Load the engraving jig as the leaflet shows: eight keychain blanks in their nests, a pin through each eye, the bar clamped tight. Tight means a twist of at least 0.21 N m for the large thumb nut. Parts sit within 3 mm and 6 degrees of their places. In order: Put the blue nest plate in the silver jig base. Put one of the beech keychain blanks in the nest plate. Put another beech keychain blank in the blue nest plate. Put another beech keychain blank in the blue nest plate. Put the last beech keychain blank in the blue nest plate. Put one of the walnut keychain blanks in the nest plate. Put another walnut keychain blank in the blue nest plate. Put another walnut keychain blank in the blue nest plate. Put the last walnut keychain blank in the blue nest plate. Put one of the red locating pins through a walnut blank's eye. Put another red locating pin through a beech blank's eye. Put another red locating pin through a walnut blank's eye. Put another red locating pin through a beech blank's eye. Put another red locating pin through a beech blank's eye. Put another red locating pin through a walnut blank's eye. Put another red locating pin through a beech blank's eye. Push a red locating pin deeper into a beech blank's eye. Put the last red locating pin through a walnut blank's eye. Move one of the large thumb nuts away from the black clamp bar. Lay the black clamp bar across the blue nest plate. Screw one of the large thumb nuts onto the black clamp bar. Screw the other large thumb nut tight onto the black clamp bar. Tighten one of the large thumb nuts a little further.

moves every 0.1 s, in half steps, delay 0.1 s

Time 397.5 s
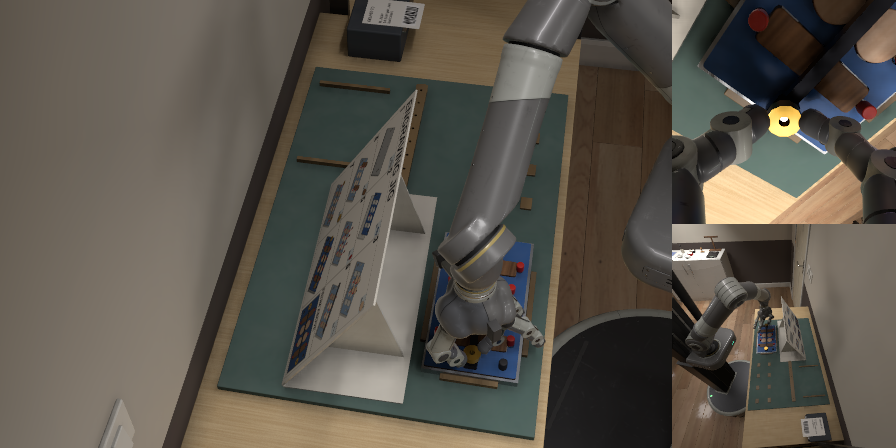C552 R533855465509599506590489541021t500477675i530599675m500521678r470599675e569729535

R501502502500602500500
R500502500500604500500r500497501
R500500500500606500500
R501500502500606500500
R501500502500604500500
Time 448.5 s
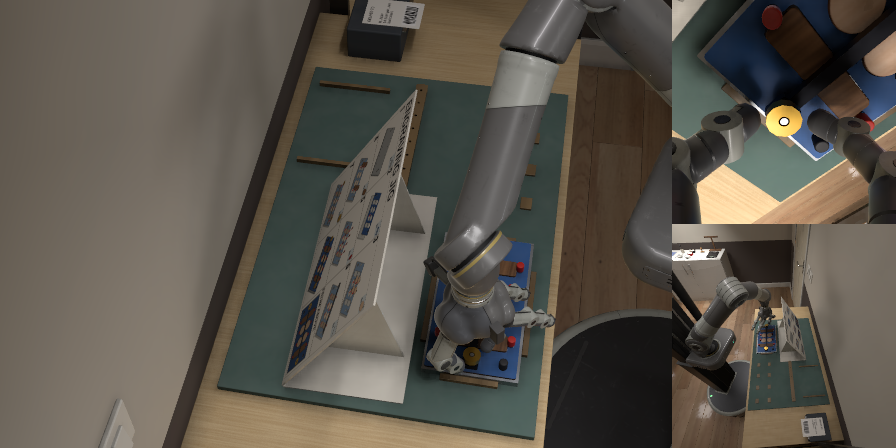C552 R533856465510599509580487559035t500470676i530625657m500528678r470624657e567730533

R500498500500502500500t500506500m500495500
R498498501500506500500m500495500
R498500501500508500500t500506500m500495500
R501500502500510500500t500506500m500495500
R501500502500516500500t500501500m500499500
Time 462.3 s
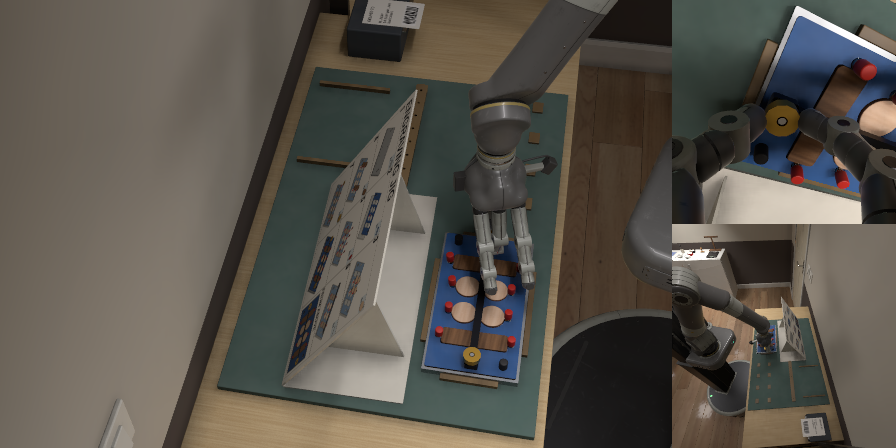C552 R545856525504599487518486403022t500475676i530624658m500520678r470621660e603710544

R500500500500538500500i500492506r500494505
R500500500500536500500t500522491i500492506r500495504
R500500500500536500500i500492506r500495503
R500500500500538500500i500492505r500496503
R500500500500538500500i500492505r500497502
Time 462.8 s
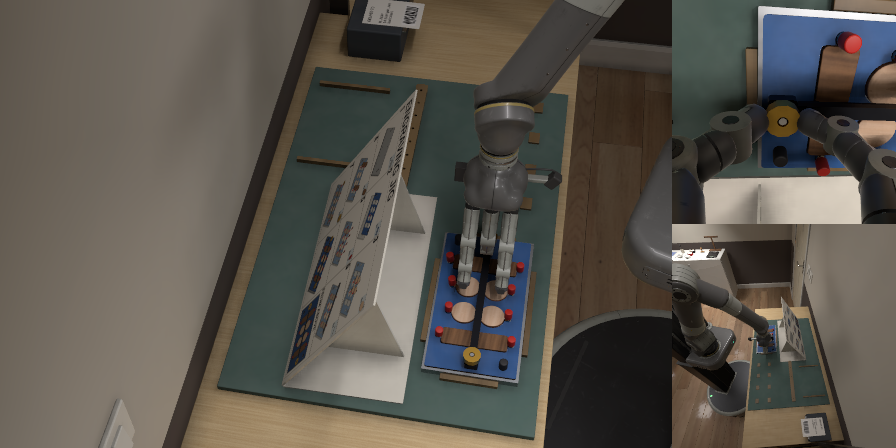C552 R545856525499599486483486402020t500476675i530611668m500520678r470610669e604709541

R500500500500538500500i500492505r500495503
R502500499500536500500i500492505r500498501
R502498499500528500500t500519492r500498501
R500500500500520500500r500497502
R499500498500514500500
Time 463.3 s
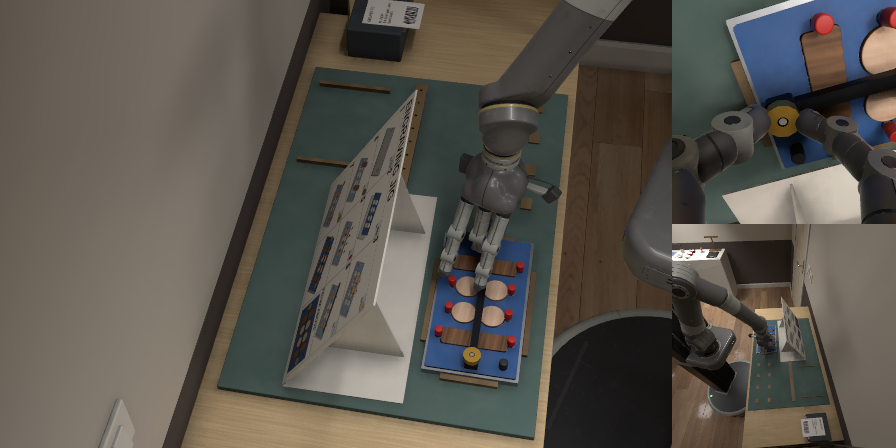C552 R546856525495599487454487412017t500478675i530600675m500518677r470606671e604709537

R500500500500512500500
R500500500500512500500
R500500500500514500500r500501499
R500500500500522500500
R500500500500532500500m500472487r500500499
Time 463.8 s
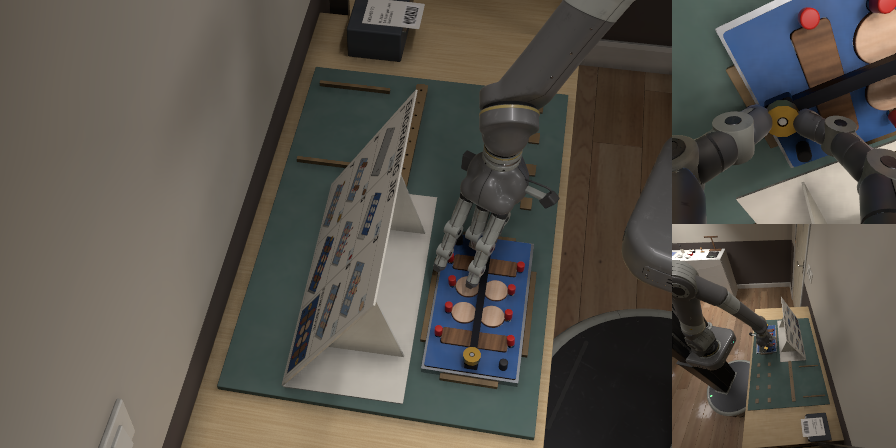C552 R546856525494599488443487419015t500479675i530599675m500517677r470603673e605708536

R500500500500528500500r500498501
R499500498500520500500r500496502
R500500500500516500500r500495503
R502500499500512500500
R502500499500512500500
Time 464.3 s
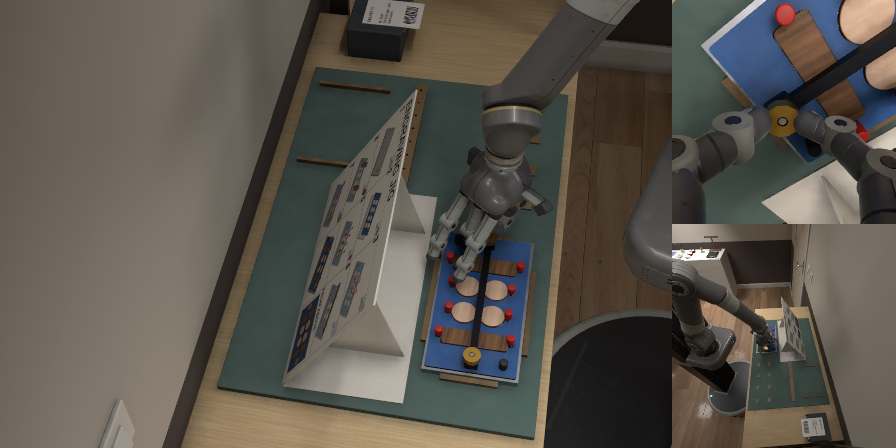C552 R546856525491599490428487432016t500479675i530599675m500518677r470599675e605708534

R500500500500514500500
R500500500500514500500
R500502500500514500500
R500500500500514500500
R500500500500514500500
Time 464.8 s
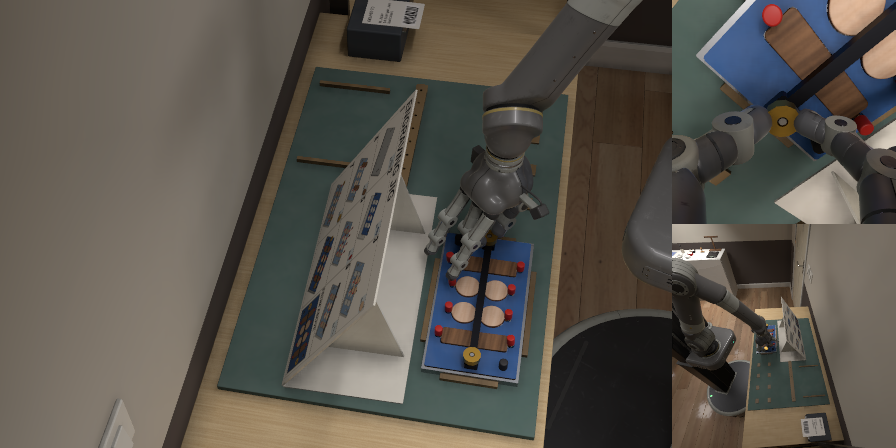C552 R546856525490599491420487441016t500478675i530599675m500518677r470598676e605708533

R500500500500514500500
R500500500500514500500
R500500500500498500500
hold
hold
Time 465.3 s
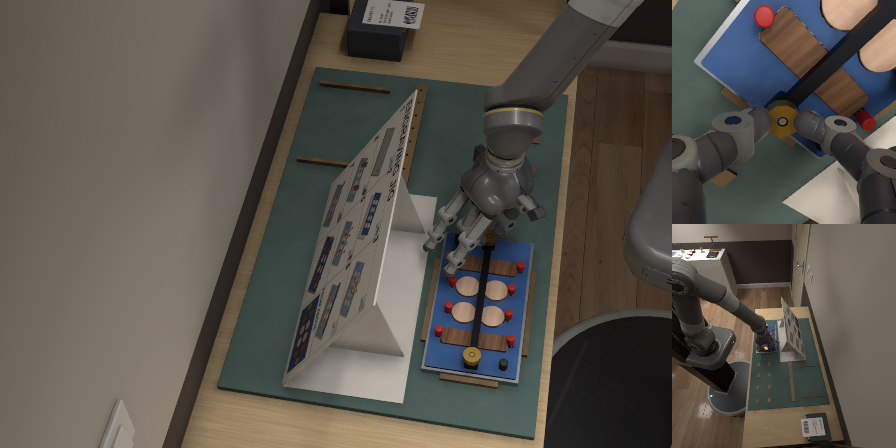C552 R546856525490599491417487445016t500479675i530599675m500518677r470598676e605708533

hold
Rt500518493r500500499
hold
R500500500500504500500r500499500
R500500500500510500500r500497501
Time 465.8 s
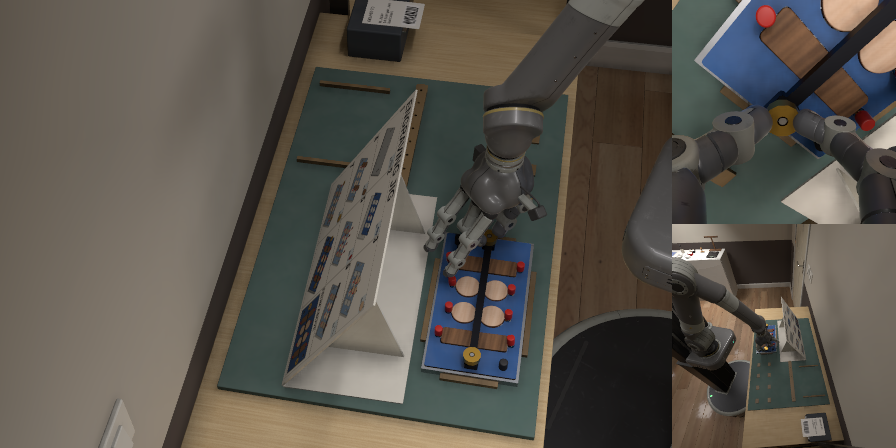C552 R546856525490599492417487445015t500479675i530599675m500517677r470597675e605708533

R500502500500516500500
R500502500500518500500
R500502500500518500500
R500502500500518500500
R500502500500516500500
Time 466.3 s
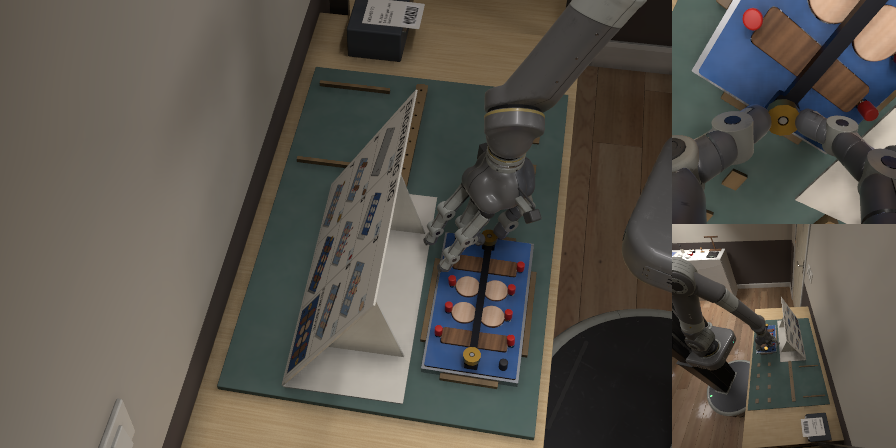C552 R547856525489599493411487457018t500478675i530599675m500519677r470595676e606707532

hold
hold
hold
hold
hold
hold
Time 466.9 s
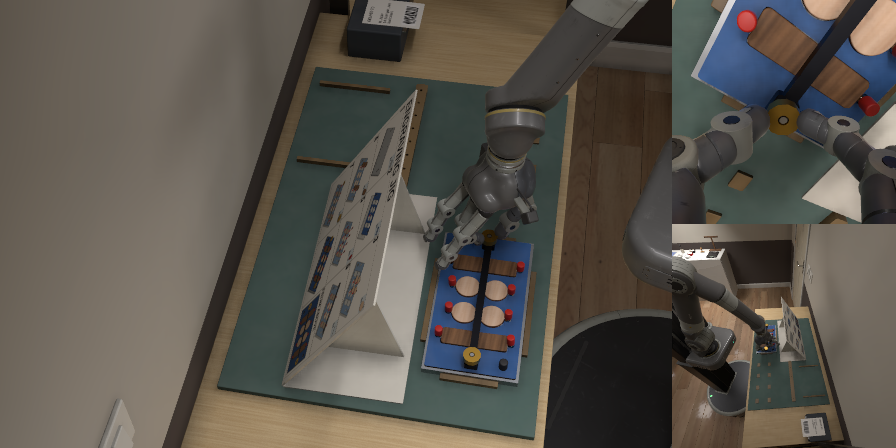C552 R547856525488599494409487461020t500477675i530599675m500520678r470595676e606707531

R500504500
hold
R500500500500500500500
hold
Rt500517493i500500499m500478490
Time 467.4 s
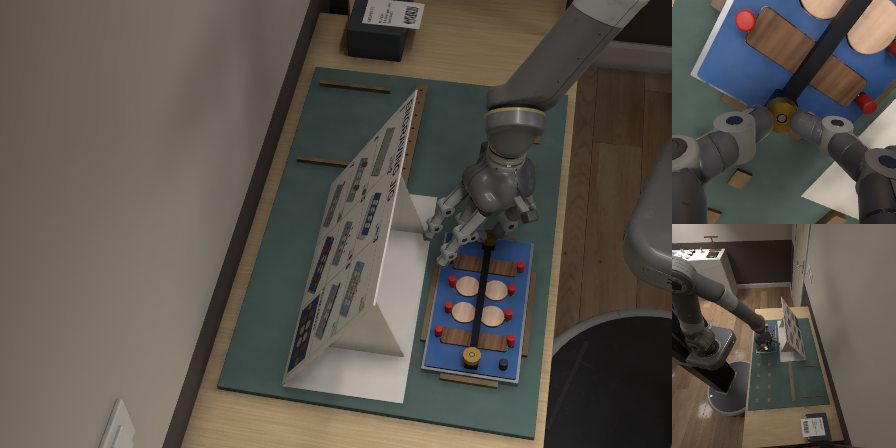C552 R547855525488599494409486461011t500480674i530599675m500515676r470595676e607707531

Rt500512495i500501499m500483493r500502499
Rt500508498i500502499m500488496r500504498
Rt500503499i500501500m500495498r500501499
Rt500499500i500499501m500500499r500499501
Rt500499500m500502500r500498501
Rt500498500m500503500
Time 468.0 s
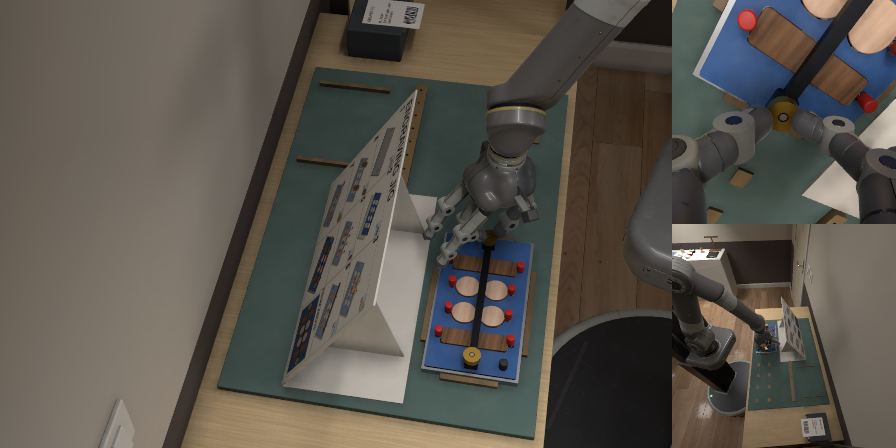C552 R547855525488599494409487461014t500478675i530600675m500516676r470596675e607707531

Rt500497500m500504501
Rt500492501i500510494m500510502r500512494
Rt500491501i500514491m500513503r500517491
Rt500491501i500514491m500513502r500517490
Rt500497501i500513490m500505501r500516489
Ri500512491m500500501r500513490
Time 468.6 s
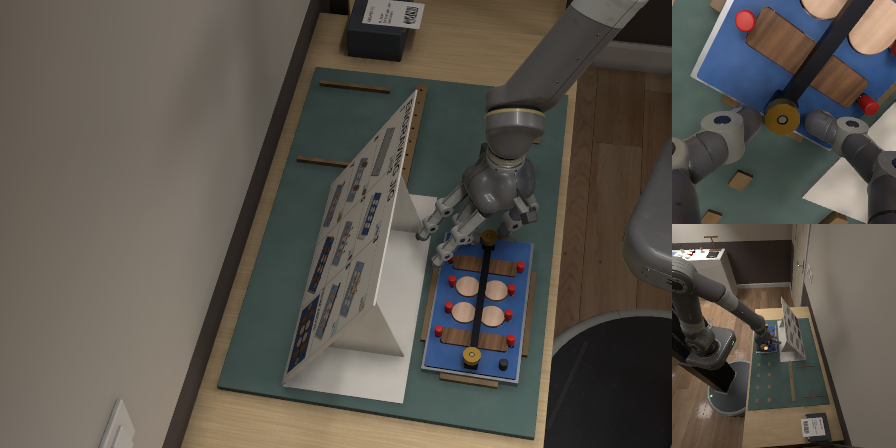C552 R547856525488599494409487461036t500470675i530612667m500529678r470610668e606707531

Rt500501500i500509492m500498500r500510492
R500498500t500501500
R500490500500502500500
R500482500i500502499
R500474500r500501499
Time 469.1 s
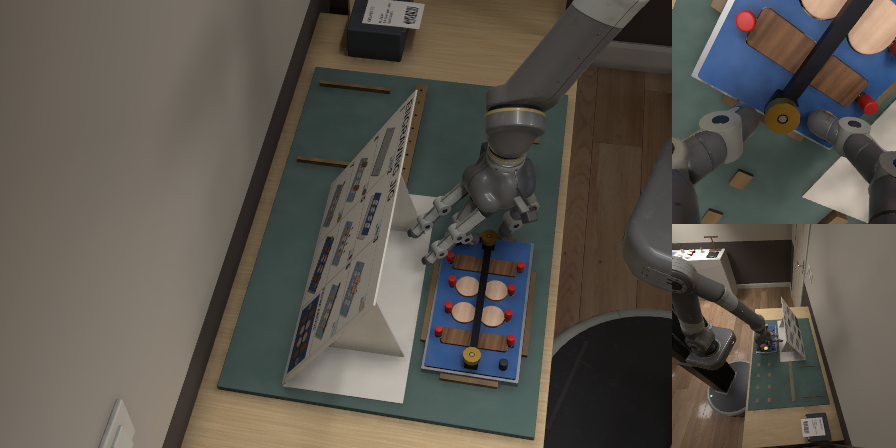C552 R547855524488599494408487462036t500469676i530623658m500529678r470624658e607707531

R500470500
R500478500
hold
hold
hold
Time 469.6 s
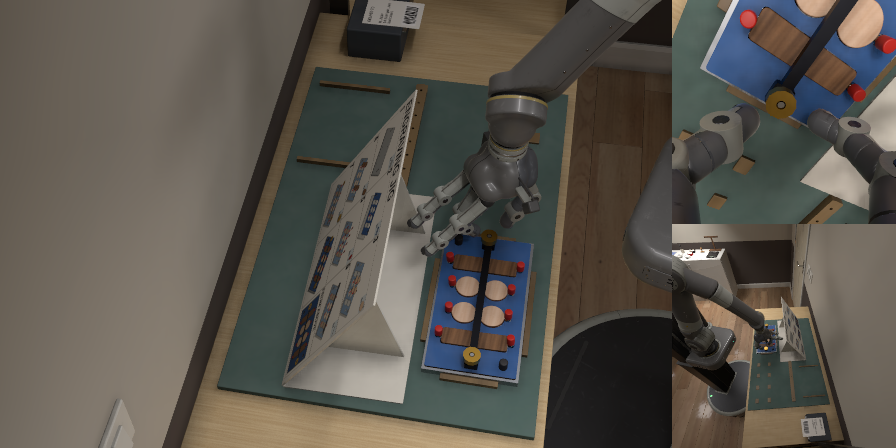C552 R547849524488599494408487462036t500469676i530625657m500529678r470625657e613705528

R502490492499494498500t500497500m500503500
R506478480501484497500t500489500m500511500
R517466452502464496500t500481500m500519500
R528458424502444496500t500475500m500524500
R533456412504434495500t500473500m500526500
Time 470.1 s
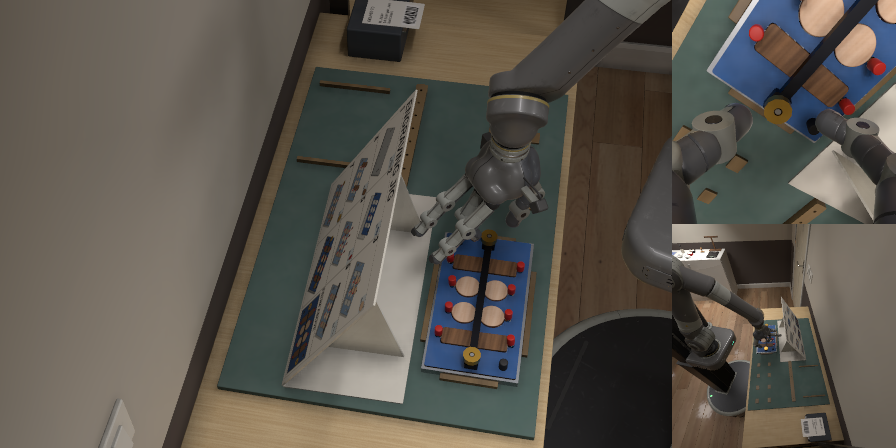C552 R548844519491599493415488449054t500460676i530625657m500538678r470625657e617704525

R533458412503434493500t500475500m500527500
R527468429503448493500t500472500m500527500
R519478451502464496500t500470499m500521500
R510490475501480497500t500481500m500518499
Rt500491500m500511499
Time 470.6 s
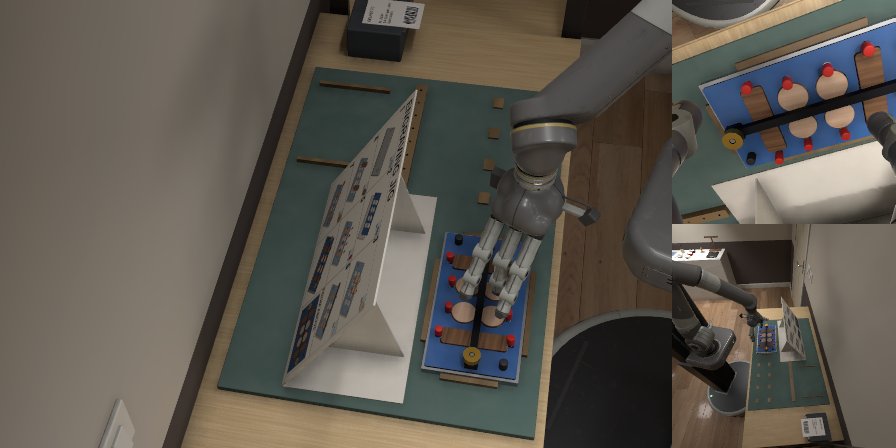C552 R555834499498600494452494413136t500420677i530625657m500580679r470625657e628703518

R500500500t500497500
Rt500496499
R499500498t500502499m500495500
R499502494498492501500t500510499m500487500
R497504488499484503500t500511500m500488500
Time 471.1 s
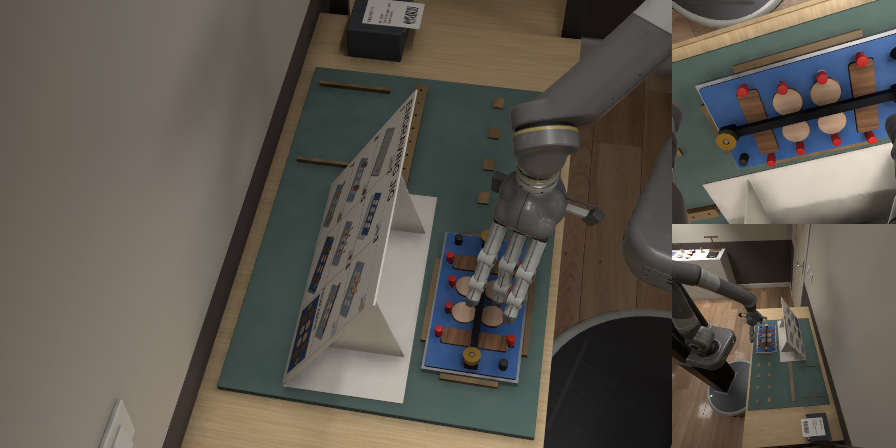C552 R556834498499600494454494411152t500410676i530625657m500589678r470625657e628703518

R497508480499476503500t500510500m500489500
R494512475499468503500t500508500m500489500
R492516472499462503500t500507500m500489500
R492520468499458506500t500506499m500489500
R492522465499454506500t500506499m500489500
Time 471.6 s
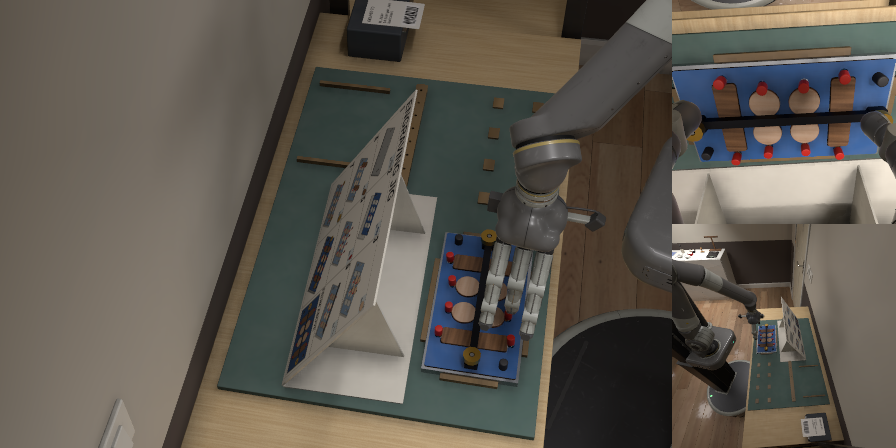C552 R554836493499600493475493403123t500424677i530625657m500571678r470625657e623703519

R492526465498454504500t500507499m500488500
R491528466496454505500t500508500m500488500
R493530466496454505500t500509500m500488500
R496530470498458504500t500509500m500488500
R494530471498462504500t500509500m500488500
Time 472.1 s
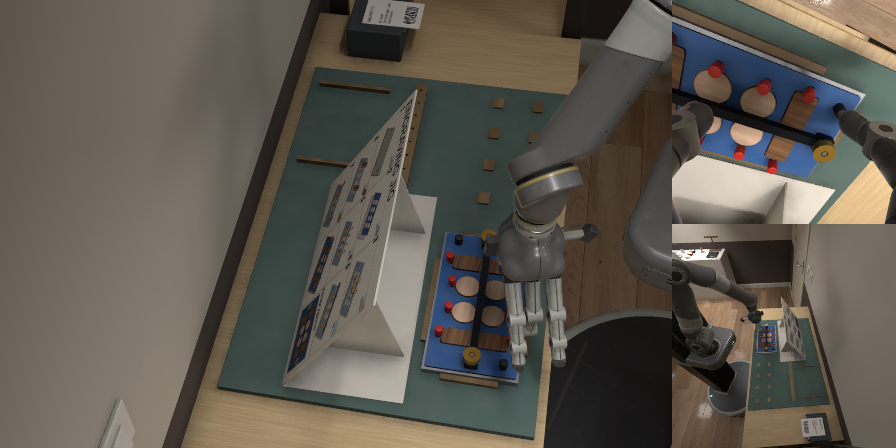C552 R551844482498600490524491403093t500435676i530625657m500551678r470625657e612705521

R494528475495468503500t500509500m500488500
R497526480497476502500t500510500m500488500
R498522489498486501500t500510500m500488500
R498516497t500511500m500487500
Rt500512500m500488500
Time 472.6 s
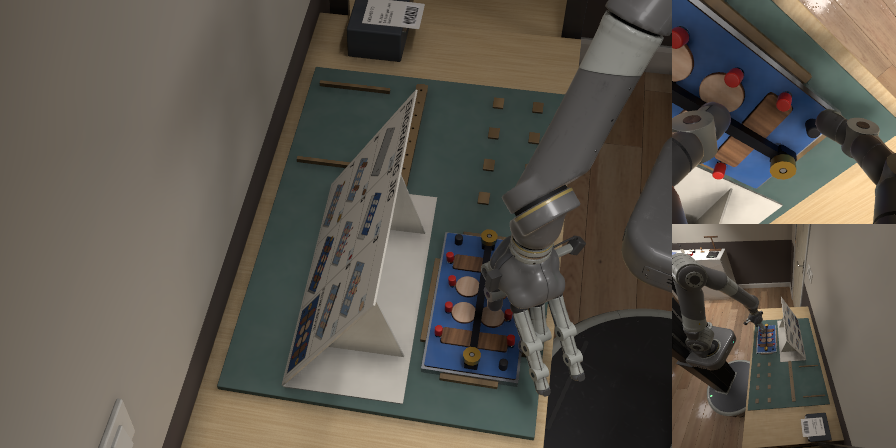C552 R550852476500599488550490414062t500448676i530625657m500533678r470625657e600709522

R501502502t500512500m500494500
Rt500512500m500496500
Rt500512500
Rt500513500
Rt500505500m500498500
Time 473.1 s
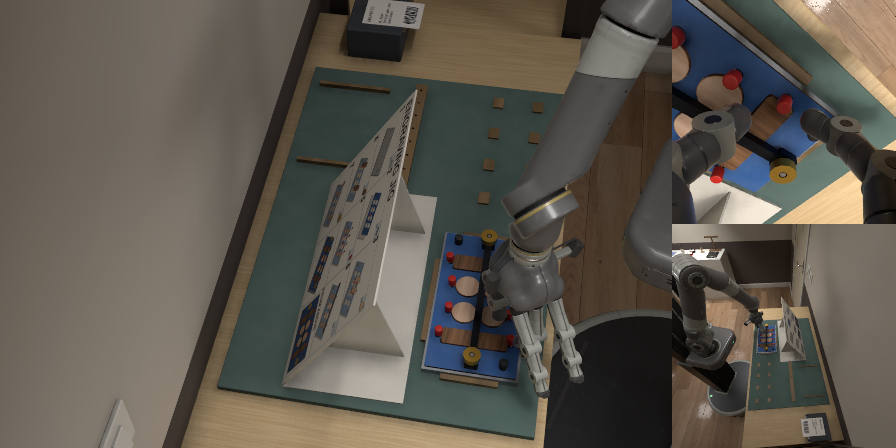C552 R550853476500599488549489414036t500463676i530625657m500523678r470625657e599709523

Rt500505498i500498501m500490496r500497503
Rt500504500i500499500m500500499r500500501
Rt500505499i500499500m500496499r500499501
Rt500509498i500496504m500490497r500495504
R500504500500502500500t500502500i500502499m500504501r500501499
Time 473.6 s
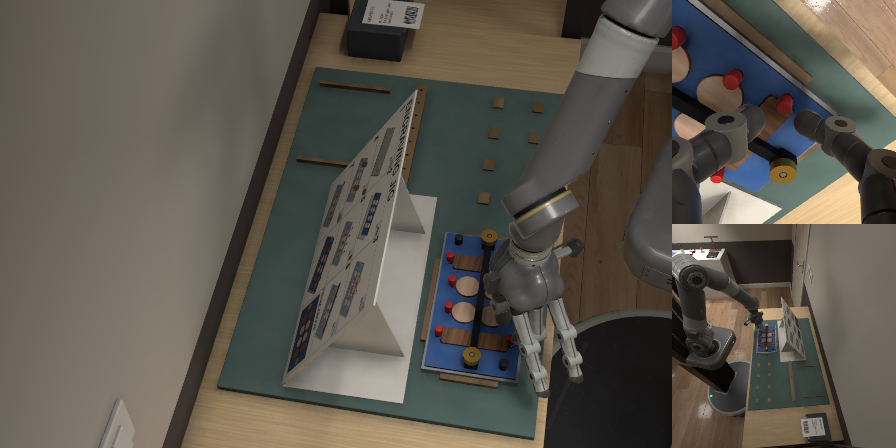C552 R550853476500599488549489414021t500474675i530623658m500518677r470624658e599709523

R501512502m500507502
R501516502500504500500r500508493
R500512500500506500500t500499501r500505496
R500510500
R500510500
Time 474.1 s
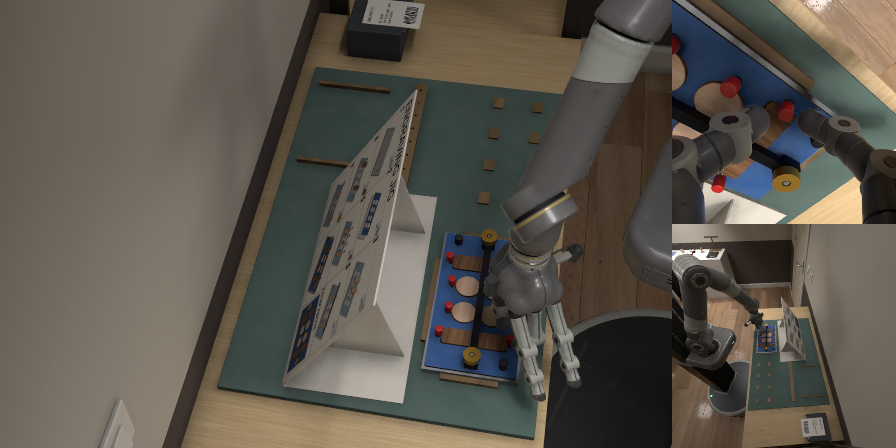C552 R550856477499599488546489412021t500476675i530625657m500521678r470624657e597710522

R501508502
hold
hold
Rr500499500
hold
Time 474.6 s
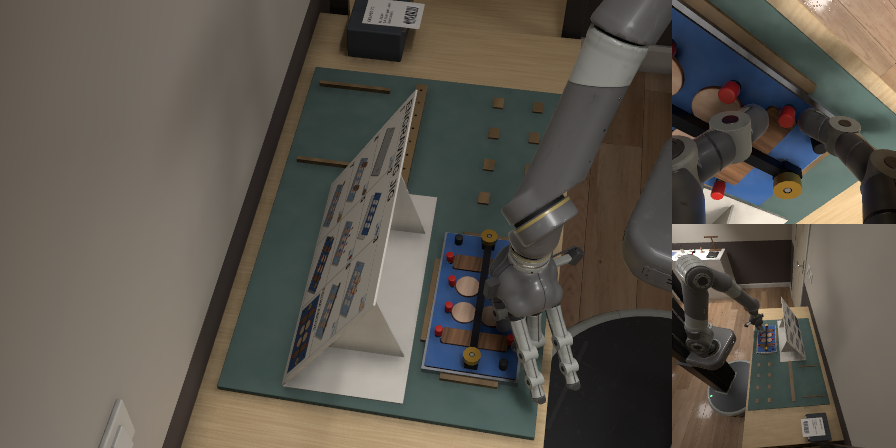C552 R550858477499599488546489412022t500476676i530625657m500521678r470625656e596711522

R501500497
R502498492r500501500
R502498492
R501500494
R502500496
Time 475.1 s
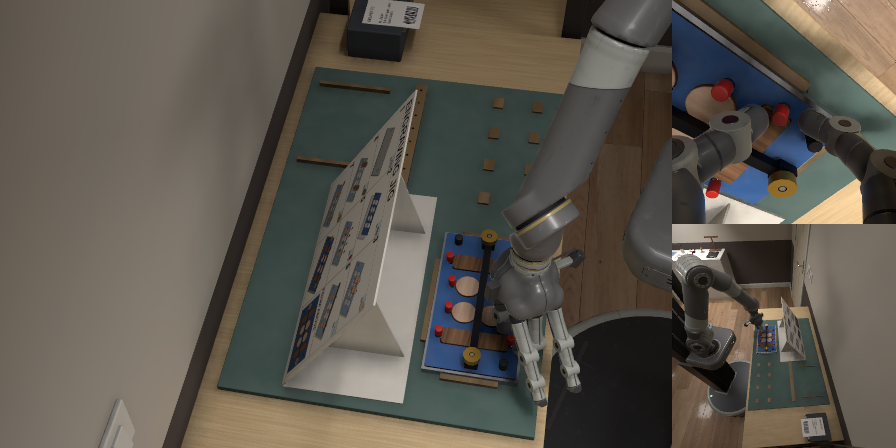C552 R550857475499599488546489412022t500476676i530625657m500521678r470626656e596711521

R501500494
R501500494
hold
R502500499
hold
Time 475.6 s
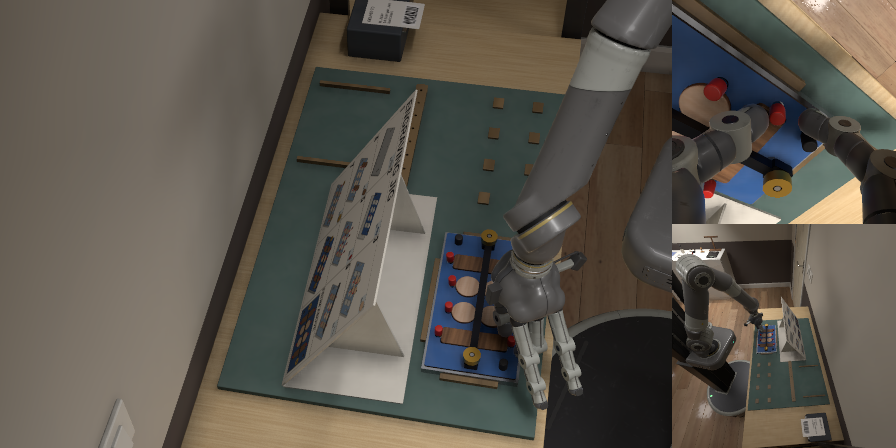C552 R550857474499599488546489412022t500476676i530625657m500521678r470625657e595711520

hold
hold
hold
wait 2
R499500498
hold
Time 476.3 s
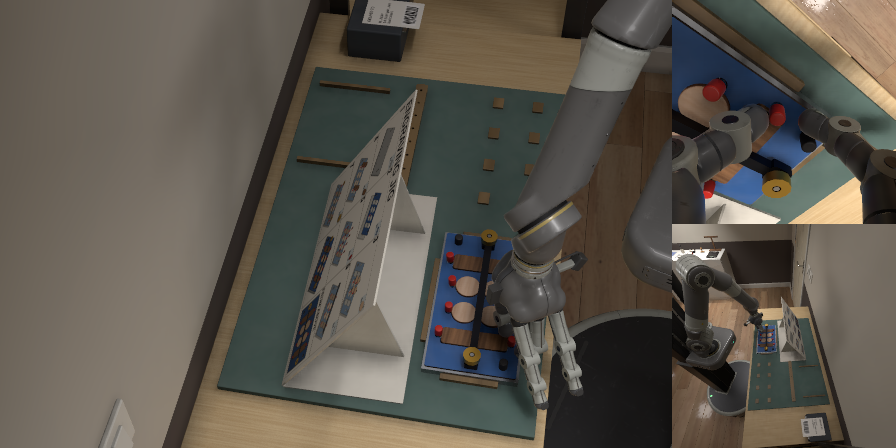C552 R551857474499599488546489412022t500476676i530625657m500521678r470625657e595711520

hold
hold
R498498501
R498496504
R499490506
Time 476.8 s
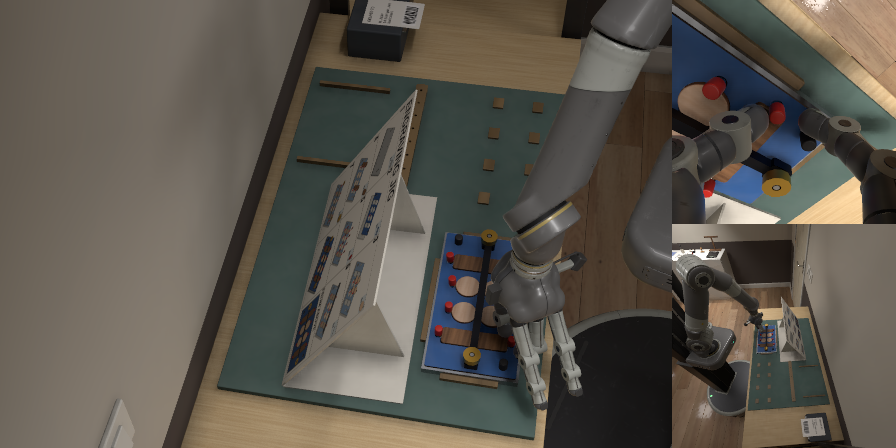C552 R550857474499599488546489412022t500476676i530625657m500521678r470625657e595711520

R499482506
R500478504500502500500
R499480506500506500500
R499488514500524500500
R500494523500544500500
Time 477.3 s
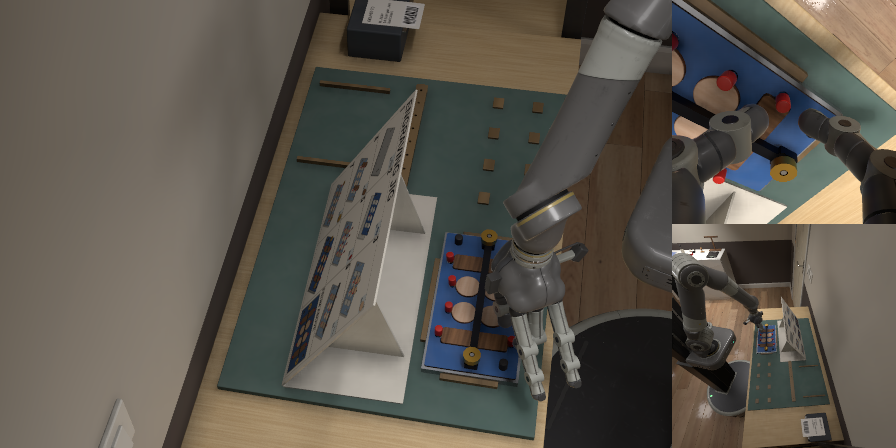C552 R550853475499599488544489411022t500476676i530625657m500521678r470625657e600709522

R502498529500556500500
R503500531500560500500
R501502532500560500500
R501502532500558500500
R501502528503550501500
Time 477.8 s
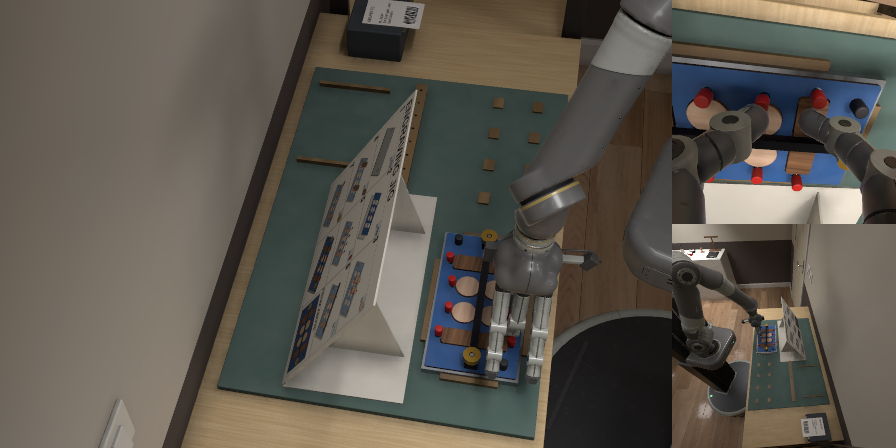C552 R551852484492599490489489401022t500476676i530625657m500521678r470625657e606707520

R503500520503538501500
R502500511500520500500
R500500504500506500500
hold
hold
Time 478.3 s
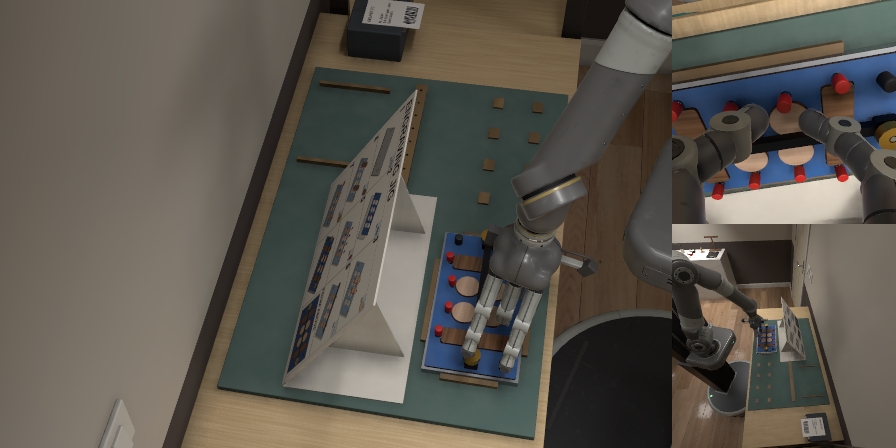C552 R551853488490599493465490407022t500476676i530625657m500521678r470625657e608706519

R499508498
R499516498
R499516498
R499512498
R500512500
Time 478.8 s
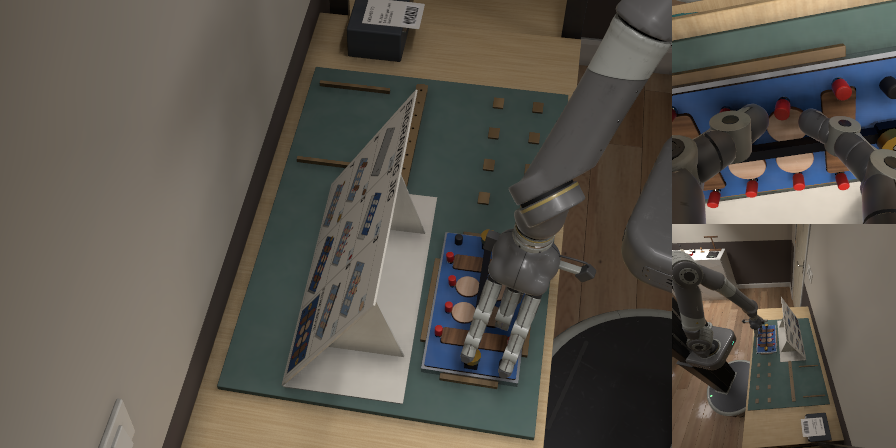C552 R551855488490599493465490407022t500476676i530625657m500521678r470625657e605707518

R498512501
hold
hold
hold
R501500497
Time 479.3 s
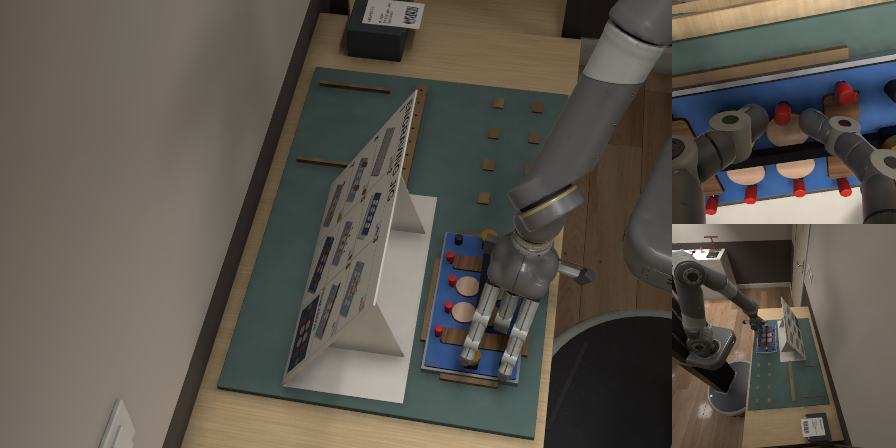C552 R551857488490599493465490407022t500476676i530625657m500521678r470625657e602708518

R499500494
R499500494
hold
R501500497
R500500496
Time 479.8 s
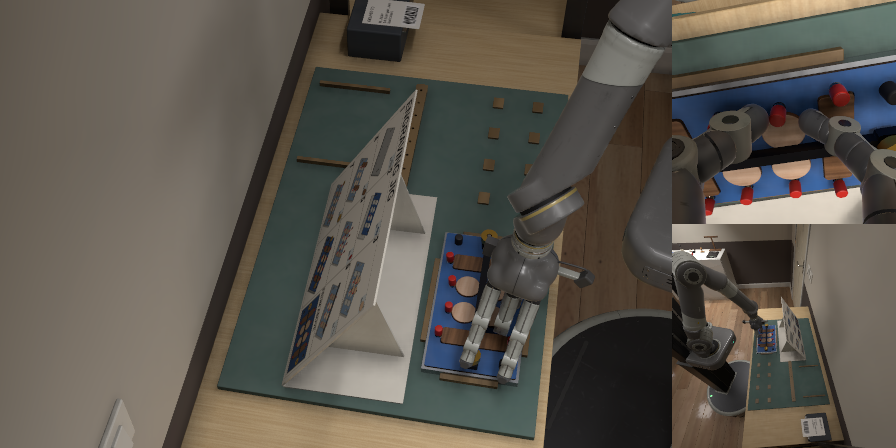C552 R551858487490599493465490407022t500476676i530625657m500521678r470625657e602708518

R500500496
R501500497
hold
hold
R502498503
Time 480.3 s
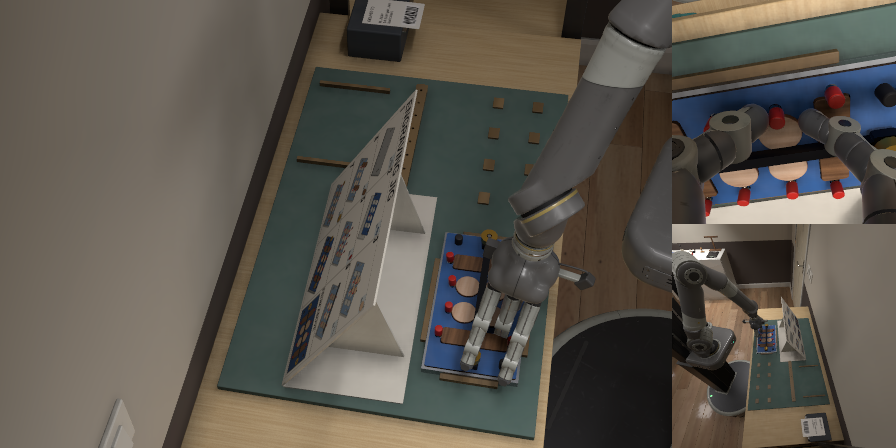C552 R551858486490599493466490407022t500476676i530625657m500521678r470625657e601708517

R501496506
R503490505
R502482503
R500476504500496500500
R493474507500488500500
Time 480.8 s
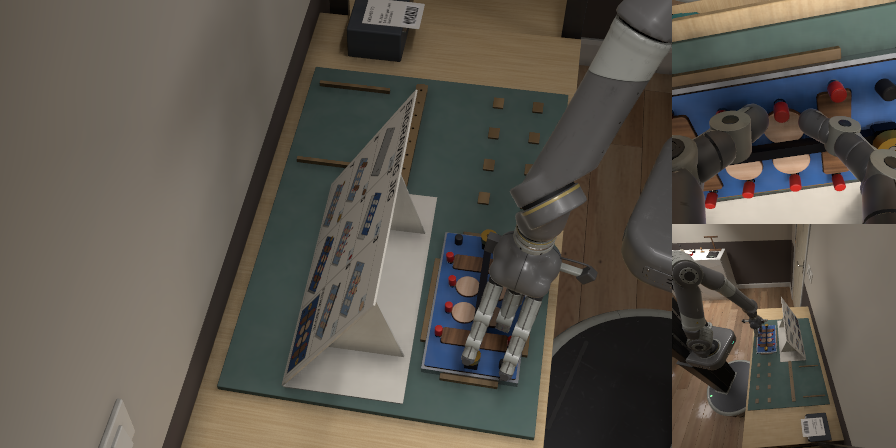C552 R551855487490599493466490407022t500476676i530625657m500521678r470625657e604707518

R478484518500466500500
R462494530500444500500
R457500536499436498500
R456502539500434500500
R454502540500430500500
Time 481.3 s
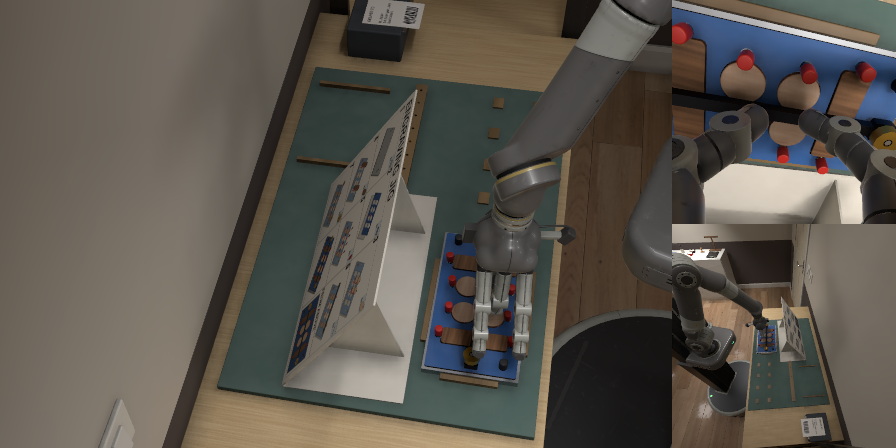C552 R542852494494599489509489401022t500476676i530625657m500521678r470625657e604707524

R451500542500426500500
R450500540500428500500
R455502537501434502500
R464502529501448502500
R482500516500472500500
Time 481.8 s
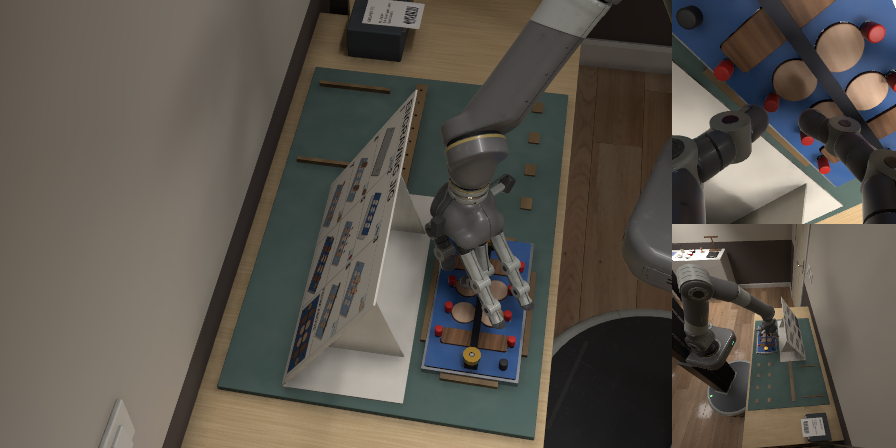C552 R529852504502599487569489428022t500476676i530625657m500521678r470625657e594712537

hold
R502500499501500502500
hold
hold
R500510500
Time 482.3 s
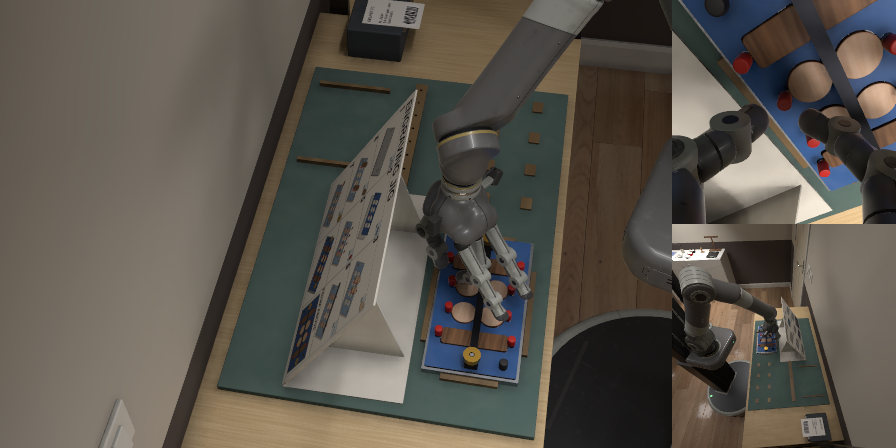C552 R528852505503599488574490433022t500476676i530625657m500521678r470625657e593714540

R502518499
R502520499
R502514499
R500512500
R500512500
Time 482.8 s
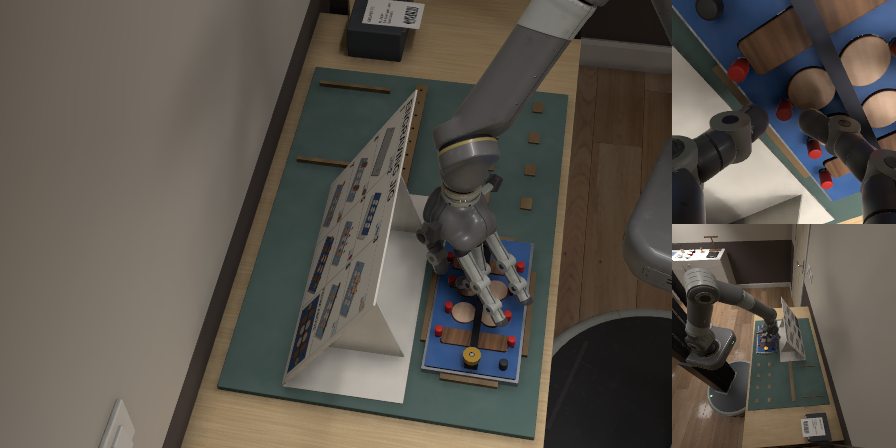C552 R528856505503599488574490433022t500476676i530625657m500521678r470625657e590715540

hold
hold
hold
hold
R503500498
